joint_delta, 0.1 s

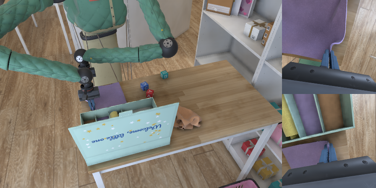R joints 83 55 -122 125 -128 63 91, 568 -261 50, 15 -3 -99, -16 -99 0, 4. L joints 61 3 -106 116 44 -93 109, 390 -232 52, 23 -3 -97, -15 -99 0, 4. Torso joints 835. Base. Camera 1492 -335 962, -67 28 -68, 42 91 -4

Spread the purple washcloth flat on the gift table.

R493512494493490488490501 L491485495479493506500496 B500500500
